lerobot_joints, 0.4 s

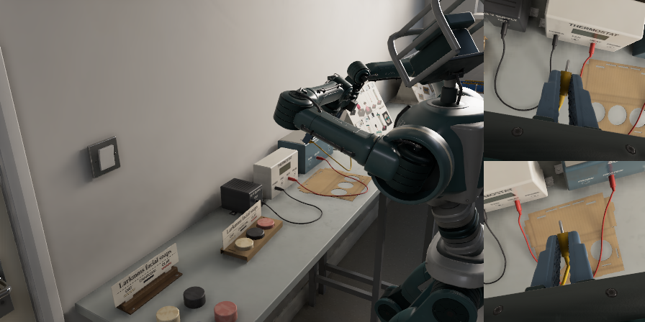R joints 126 62 -112 119 -92 76 -124, 465 -264 1089, 42 0 -91, 0 -100 0, 11. L joints 109 4 -93 97 78 -88 93, 462 -69 1087, 51 0 -86, 0 -100 0, 11. Torso joints 403. Base. Camera -227 1228 1604, 55 -74 -37, -81 -58 -4
{"right_j1.pos": 125.9, "right_j2.pos": 62.3, "right_j3.pos": -112.3, "right_j4.pos": 119.3, "right_j5.pos": -91.8, "right_j6.pos": 76.4, "right_j7.pos": -124.0, "right_grip.pos": 10, "left_j1.pos": 108.7, "left_j2.pos": 4.3, "left_j3.pos": -92.6, "left_j4.pos": 97.0, "left_j5.pos": 77.5, "left_j6.pos": -87.8, "left_j7.pos": 93.2, "left_grip.pos": 10, "t1.pos": 403.3, "forward.pos": 0.0, "left.pos": 0.0, "turn_left.pos": 0.0}

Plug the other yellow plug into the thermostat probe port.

{"right_j1.pos": 126.0, "right_j2.pos": 62.4, "right_j3.pos": -112.3, "right_j4.pos": 119.4, "right_j5.pos": -91.8, "right_j6.pos": 76.5, "right_j7.pos": -123.9, "right_grip.pos": 0, "left_j1.pos": 108.8, "left_j2.pos": 4.4, "left_j3.pos": -92.6, "left_j4.pos": 97.2, "left_j5.pos": 77.5, "left_j6.pos": -87.8, "left_j7.pos": 93.3, "left_grip.pos": 0, "t1.pos": 403.4, "forward.pos": -2.5, "left.pos": -52.6, "turn_left.pos": 0.0}
